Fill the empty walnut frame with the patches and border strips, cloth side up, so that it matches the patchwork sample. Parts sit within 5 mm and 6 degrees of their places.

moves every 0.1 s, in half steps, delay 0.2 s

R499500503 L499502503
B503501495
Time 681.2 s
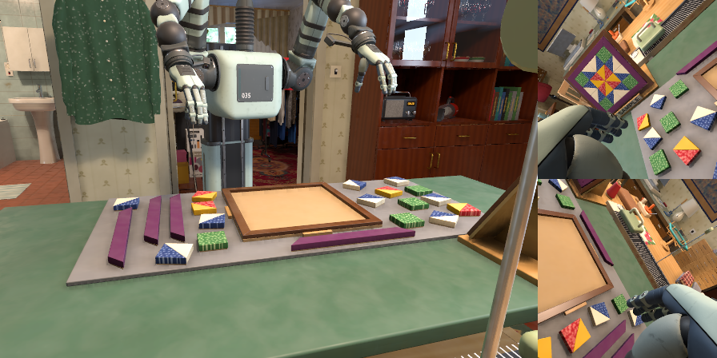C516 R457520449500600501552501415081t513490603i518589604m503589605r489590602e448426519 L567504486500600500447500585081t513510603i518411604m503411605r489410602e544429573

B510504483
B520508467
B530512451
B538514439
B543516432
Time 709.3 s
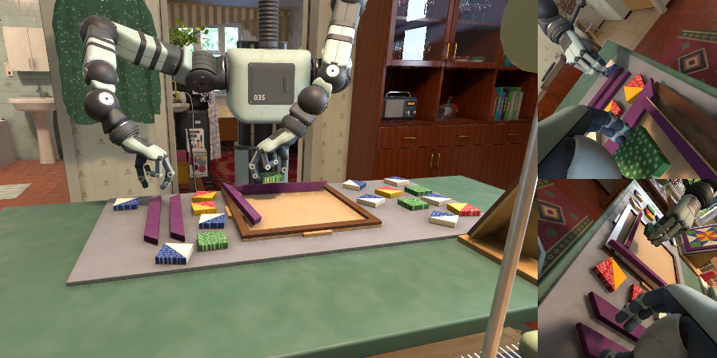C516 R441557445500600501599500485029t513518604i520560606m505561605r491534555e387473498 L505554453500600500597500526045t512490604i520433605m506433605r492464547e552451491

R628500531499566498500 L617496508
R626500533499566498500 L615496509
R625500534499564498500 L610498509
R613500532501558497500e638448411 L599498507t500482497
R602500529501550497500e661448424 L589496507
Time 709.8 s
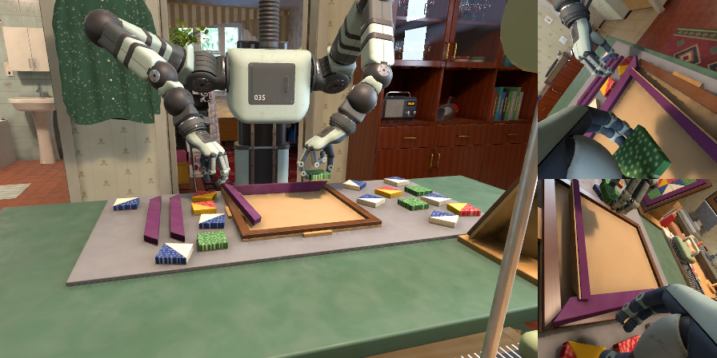C516 R474556453499600500574501433030t512518604i520561606m505560605r491534555e401466485 L535553454500600500597500526045t514490604i520433605m505433605r492464547e570449496

R592500529501546497500 L581496505
R589498531501546497500 L579496506
R587498532499546498500 L578498508
R582498531500542500500e673482520 L572498506
R565498528502536499500e622498523 L559498505
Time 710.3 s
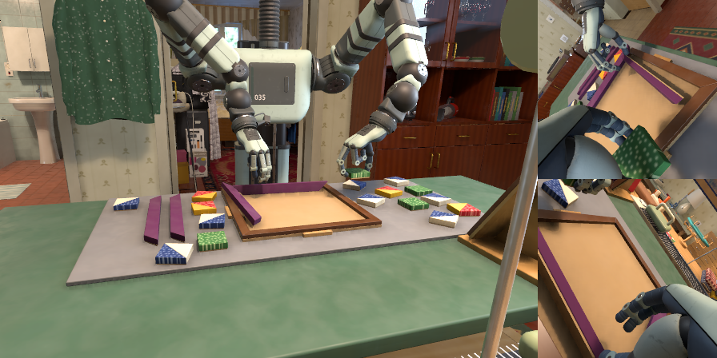C516 R498556460500600500539500408030t512518604i520561606m505560605r491534555e450453474 L557551456500600500597500526045t513490604i520433605m505433605r492464547e581449500

R541500521501526497500 L538498503
R517500510 L514500500
R502502503500504500500
hold
hold
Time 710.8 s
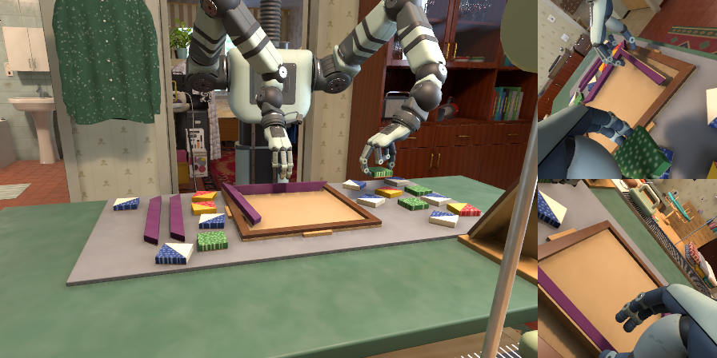C516 R508555464500600500521500402030t512518604i520561606m505560605r491534555e469453478 L567551456500600500597500526045t513490604i520433605m505433605r492464547e586450502

hold
Lt499482497
R496502501 L495500503
hold
hold
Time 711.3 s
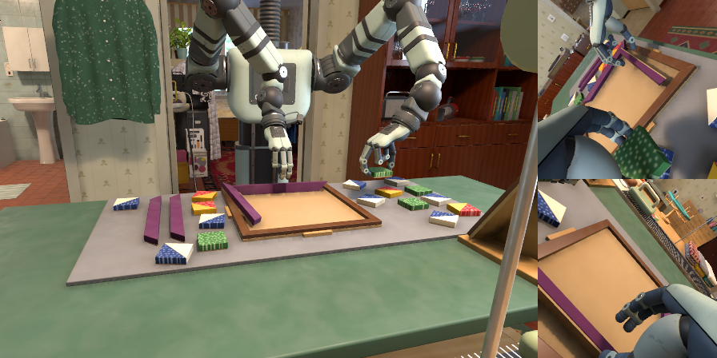C516 R508556464500600500521500402030t512518604i520561606m505560605r491534555e469453478 L566551456500600500597500526045t512490604i520433605m505433605r492464547e585450502

hold
hold
R496516505
R496530508 Lt502482498i500509499
R496534508
R498530504
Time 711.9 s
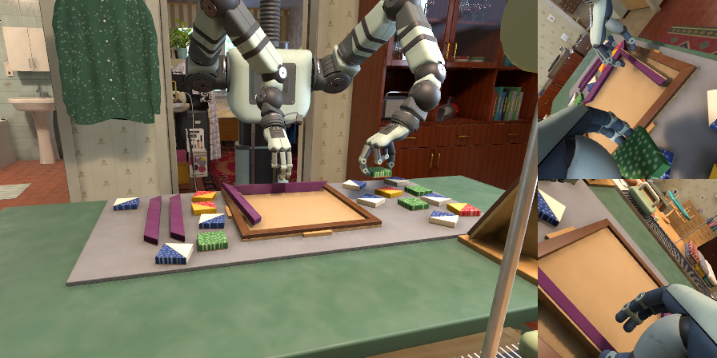C516 R507558464500600500521500402030t512518604i520561606m505560605r491534555e471455477 L566551456500600500597500526045t511490604i520433605m505433605r492464547e585450502

R497524502
R497516502
R498508501
hold
hold
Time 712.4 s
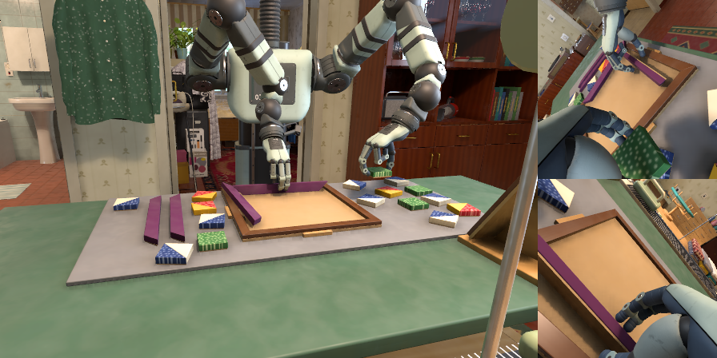C516 R507563465500600500521500402030t512518604i520561606m505560605r491534555e474459476 L566551456500600500597500526045t512491604i520433605m505433605r492464547e585450502

hold
Rt500503500i500496499m500497500
Rt500504500i500494499m500496500
Ri500495500m500496500
Rt500504500i500497500m500496500
Ri500497500m500496500
Rt500503500i500496500m500496500
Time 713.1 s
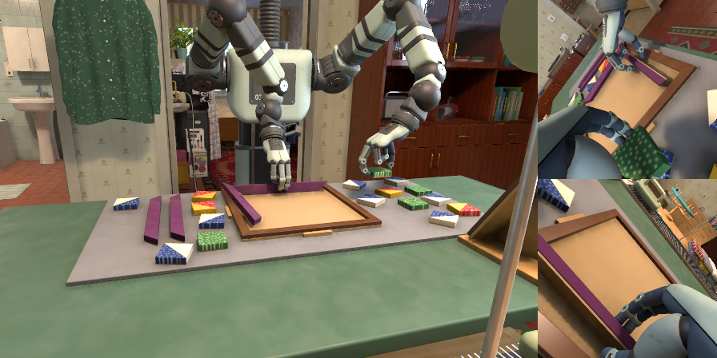C516 R507563465500600500521500402022t513521604i520556605m505556605r491534555e474459476 L566551456500600500597500526045t512491604i520433605m505433605r492464547e585450502

Rt500503500i500496500m500496500
Rt500504500i500496500m500495500
Ri500496500m500495500
Rt500504500i500496500m500496500
R497490502t500505499i499498500m500498499
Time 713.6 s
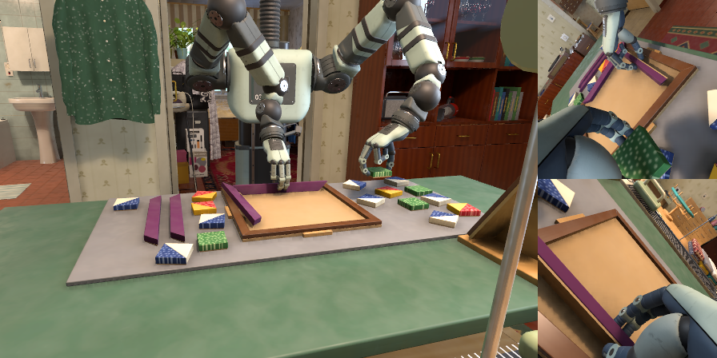C516 R507563465500600500521500402013t513525604i520551605m505550605r491534555e474459476 L566551456500600500597500526045t512491604i520433605m505433605r492464547e585450502

R497468502t501512496i499496498m500496497r500500498
R491456497500504500500t502517494i498494497m499493496 Lt503481497
R478464486500510500500i499493497r500500498
R456478467500522500500t501515495i499491497m499491496r500500498
R430488446500536500500r500500498
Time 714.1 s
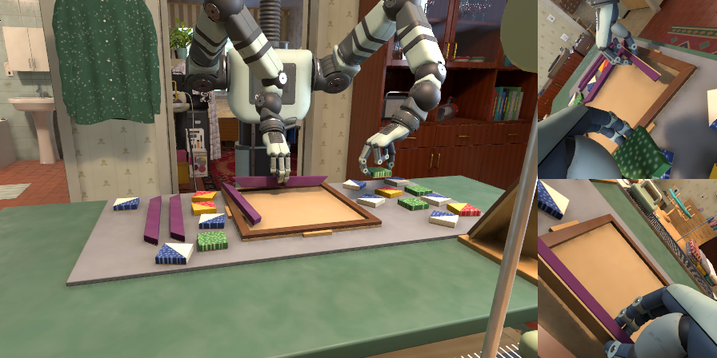C516 R506557464500600500519500402009t513528604i520550605m505550605r491534553e469453478 L566551456500600500597500526045t513491604i520433605m505433605r492464547e585450502

R413494433500544500500r500500498e435498483
R408498429500548500500e435504483 Lt500482497i499510498
R407500431500548500500r500500498e441508487
R409500431500546500500
R409500431500546500500
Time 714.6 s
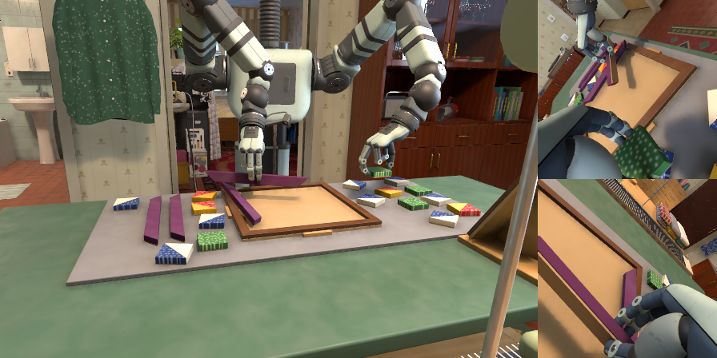C516 R487554448500600500484500401009t513528604i520549605m504549605r491534551e454453475 L566551456500600500597500526045t513491604i520433605m505433605r492464547e585450502

R409502431498548501500r500501498
R408502429498548501500
R409502431500546500500
R409500431500546500500
R408502432500546500500m500492497r500501499
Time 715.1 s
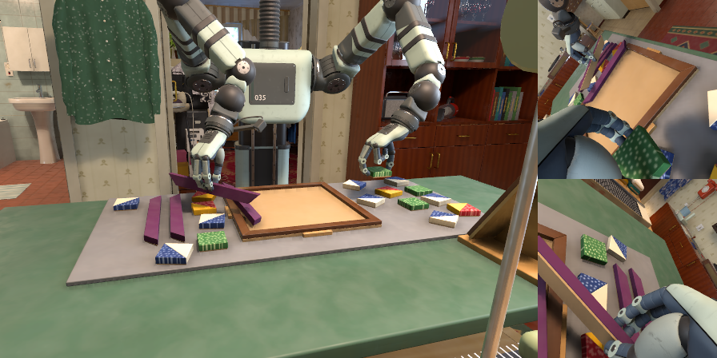C516 R463554430500600500444500417009t513527604i520549605m504549605r491535548e442456472 L566551456500600500597500526045t513491604i520433605m505433605r492464547e585450502

R411502433500546500500
R411500433498548501500
R411506433498548501500
R411516433500546500500
R422522442500540500500
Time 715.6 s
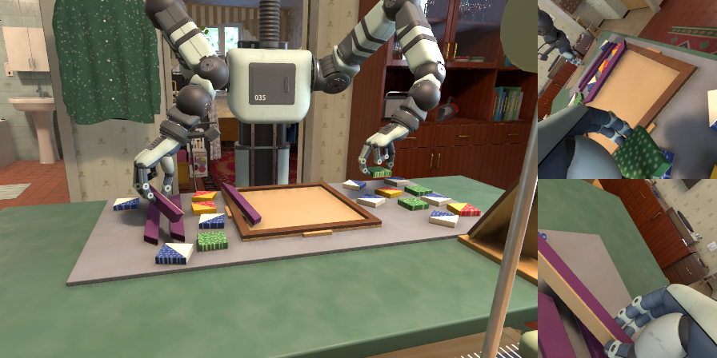C516 R440554411500600500414500449009t513527604i520549605m505549605r491536547e440465468 L566551456500600500597500526045t513491604i520433605m505433605r492464547e585450502

R443522459498528501500
R468524478498516501500
R487530492
R497532499
R499524503498500501500
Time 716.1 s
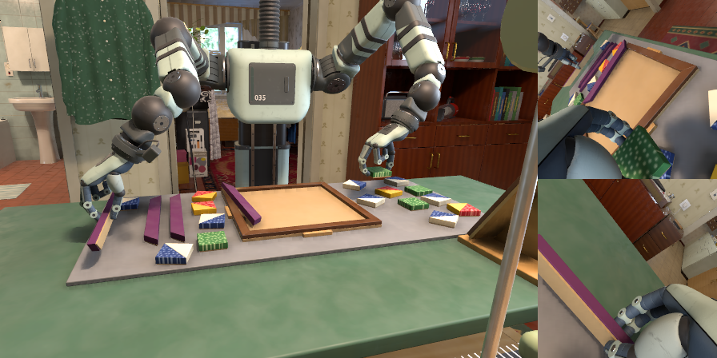C516 R425560399501600500404501474009t513527604i520549605m505549605r491536547e444480463 L566551456500600500597500526045t513491604i520433605m505433605r492464547e585450502

R499514503
R501506502
hold
hold
hold
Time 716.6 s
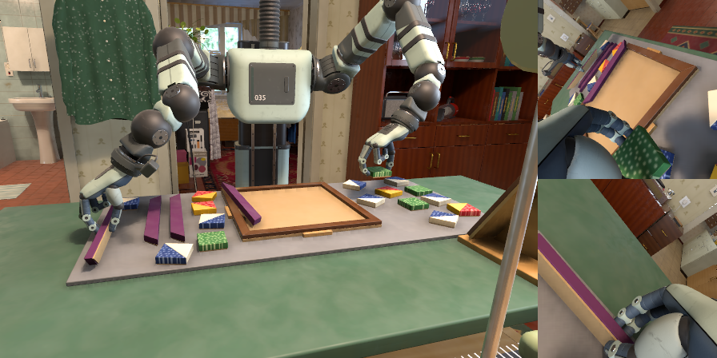C516 R425565399500600500403500474009t513527604i520549605m505549605r491536547e445483462 L566551456500600500597500526045t513491604i520433605m505433605r492464547e585450502

Rt500508498i499496499m500496498
Rt501500500i500499500m500499500
Rt500499500i500501500m500501500
hold
Rt500500499i500501500m500501500
Rt500499500i500501500m500501500
Rt500495500i500505500m500505500
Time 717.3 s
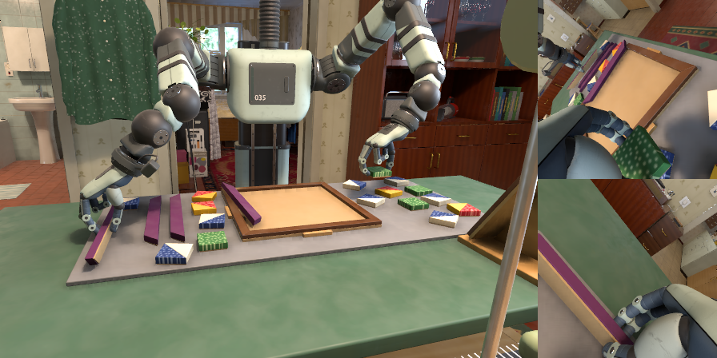C516 R425565399500600499404500474013t513525604i521551605m505551606r491536547e445483462 L566551456500600500597500526045t513491604i520433605m505433605r492464547e585450502

Rt500492500i500509500m500510500r500499504
Rt500489500i500512500m500512500
Rt500490500i499511500m500511500r500499504
Rt500494500r500499504
Rr500499504
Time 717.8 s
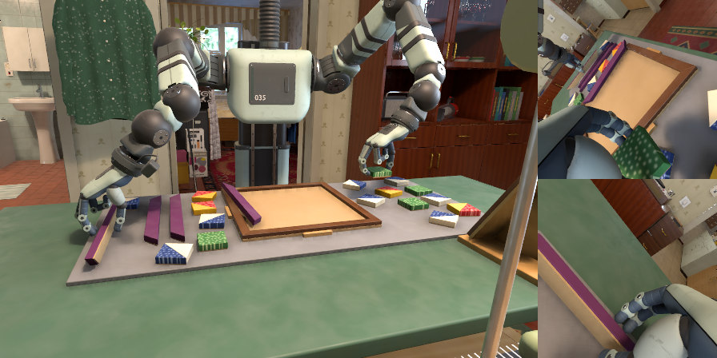C516 R425565399500600499404500474035t513515604i520563605m505563606r491535551e445483462 L566551456500600500597500526045t513491604i520433605m505433605r492464547e585450502

Ri500501500
hold
R501500504
R503500505
R508498504
R514496507
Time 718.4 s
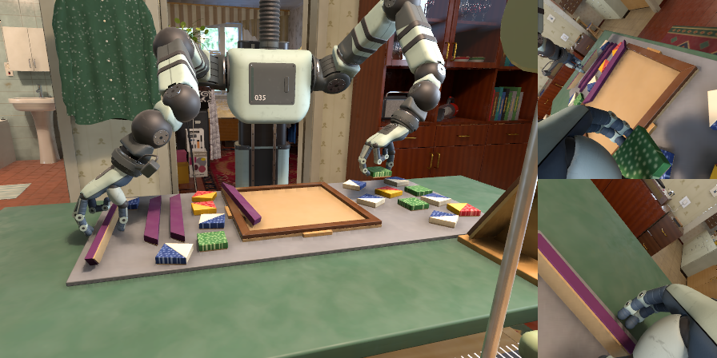C516 R425564399500600499404500474041t513512604i520566605m505566606r491534555e445483462 L566551456500600500597500526045t513491604i520433605m505433605r492464547e585450502

R520498508
R524500510
R527500511
R526500509
R519492506 Lt500481498i499509499m501508498
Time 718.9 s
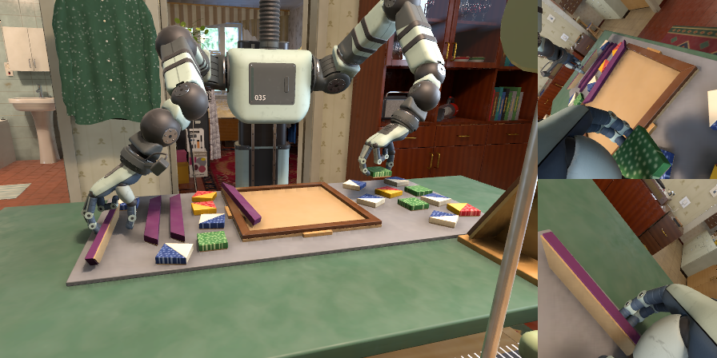C516 R430564400500600499403500474041t513512604i520566605m505566606r491534555e447481463 L566551456500600500597500526045t513491604i520433605m505433605r492464547e585450502

R509480506
R503470505
R501468504
R503474505500494500500
R508486509500484500500
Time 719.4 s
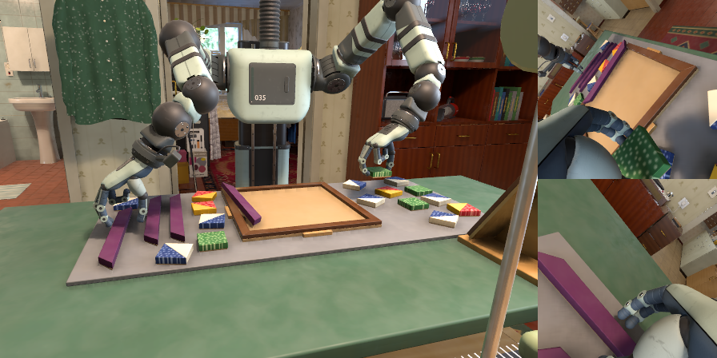C516 R434559401500600499404500474041t513512604i520566605m505566606r491534555e448477464 L566551456500600500597500526045t512491605i520433605m506433605r492464547e585450502

R517496515499466503500e474470508
R530500523501448504500
R538500527499436506500
R542500530499430506500
R540500531502430506500
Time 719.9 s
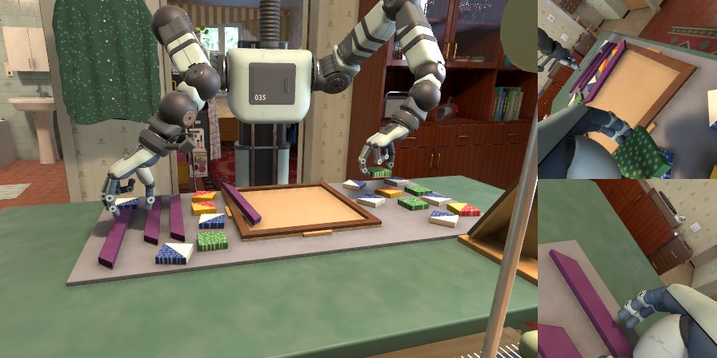C516 R438556405498600499415498447041t513512604i520566605m505566606r491534555e441467467 L566551456500600500597500526045t512491605i520433605m506433605r492464547e585450502

R539500529502432506500 Lt502481497m499509498
R538500527502432506500
R539502529502432506500
R537500530505432507500
R539500529505430507500e459488518
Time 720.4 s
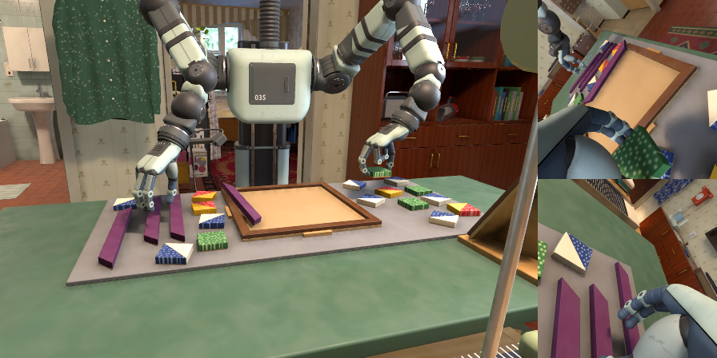C516 R449556412493600498464495407041t513512604i520566605m505566606r491534555e433458472 L566551456500600500597500526045t512490605i520433605m506433605r492464547e585450502

R538500527505430507500e456492518
R536500528505430507500e462496516
R536500528506432508500e472496512
R539500529507430507500
R539500529508430509500
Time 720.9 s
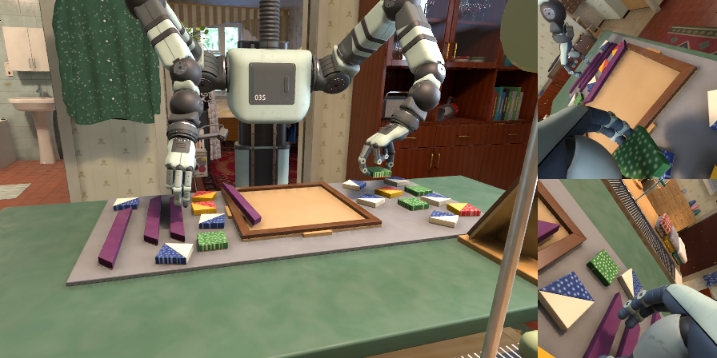C516 R459556419488599496527499404041t513512604i520566605m505566606r491534555e424455477 L566551456500600500597500526045t512490605i520433605m505433605r492464547e585450502

R539502529508430509500
R539502529508432509500
R539500529508432509500 Lt502482498
R538500527510432508500
R539502529511432509500
